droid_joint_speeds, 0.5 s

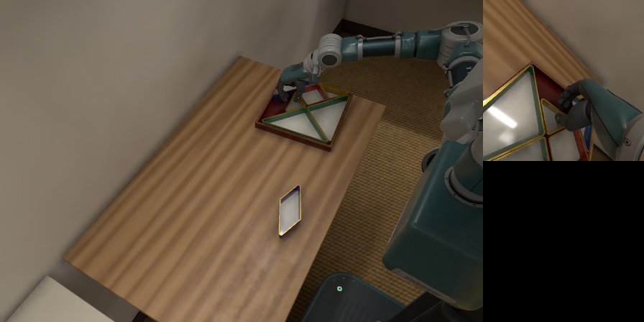R joints 76 76 -90 97 78 -43 12, 546 -364 51, -4 -1 -100, 97 22 -4, 18, tips 15 30 124, 24 63 125, 6 63 125, -10 40 66, -21 39 59. Torso joints 650. Camera 167 436 908, 35 -47 -81, -83 -56 -3

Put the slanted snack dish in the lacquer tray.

[0.04, 0.02, 0.05, 0.02, 0.03, -0.09, -0.02, 0.81, 0.000, 0.000, 0.000, 0.000, 0.000, 0.000, 0.000, 0.000, 0.000, 0.000, 0.000, 0.000, 0.000, 0.000, 0.000, 0.000]
